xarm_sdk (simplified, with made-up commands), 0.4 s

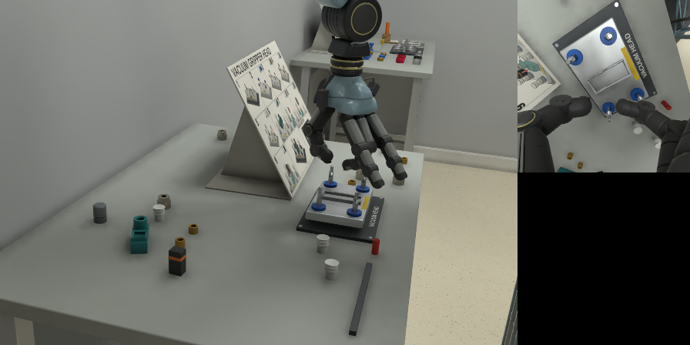R 336 99 108, -1 1 -100, -91 42 1, 30, tips 0 -28 158, 30 125 157, 0 26 161, -30 121 160. Base. Camera 49 1141 488, 37 -86 -35, -91 -41 5
arm.set_servo_cartesian([335.9, 98.6, 107.7, 179.5, 0.1, -114.9])
arm.set_gripper_position(170)
arm.move_thumb(0.0, -27.7, 158.0)
arm.move_index(30.3, 124.6, 157.0)
arm.move_middle(0.0, 26.0, 160.6)
arm.move_ring(-30.3, 121.2, 160.1)
base.move(0.0, 0.0, 0.0)

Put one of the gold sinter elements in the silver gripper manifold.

arm.set_servo_cartesian([404.4, 177.7, 108.1, 179.0, 0.1, -119.3])
arm.set_gripper_position(169)
arm.move_thumb(0.0, -27.2, 158.1)
arm.move_index(30.3, 124.9, 156.6)
arm.move_middle(0.0, 26.1, 160.5)
arm.move_ring(-30.3, 124.9, 156.6)
base.move(0.1, 0.0, 0.0)
